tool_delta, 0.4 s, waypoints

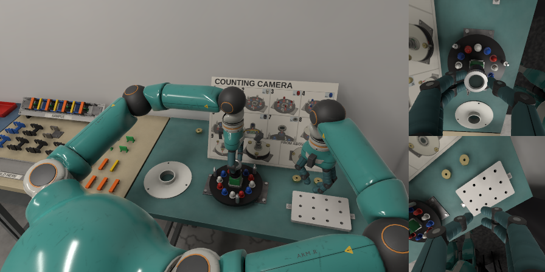R 239 653 530, 0 100 0, 71 0 -71, 13, tips 0 -15 146, 12 15 146, -12 15 147. L 32 665 635, 0 100 0, -25 0 -97, 33, tips 0 25 145, 12 -25 146, -12 -25 146. Base. Camera 789, -6 65 76, 100 9 0

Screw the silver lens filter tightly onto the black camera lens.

R500500500500500500501t500500500i500500500m500500500 L499500500500499561485t500485495i500512496m500512497
